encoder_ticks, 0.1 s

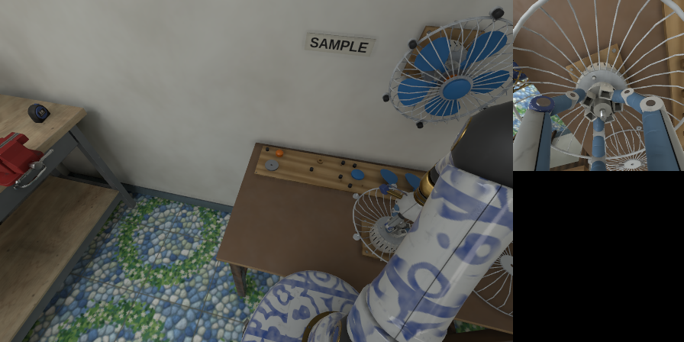R joints 12 27 -17 118 12 37 17, 420 -177 890, 0 0 -100, 59 -80 0, 43, tips 0 -31 147, 24 15 145, -25 15 146. Torso joints 530. Base. Camera 14 168 1548, 61 14 -78, 23 -97 0
2186,2350,1859,3386,2185,2475,2239,43,0,-31,147,24,15,145,-25,15,146,530,0,0,2048

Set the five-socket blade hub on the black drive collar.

2194,2353,1863,3385,2190,2476,2231,48,0,-34,146,27,16,145,-28,16,146,530,0,0,2048
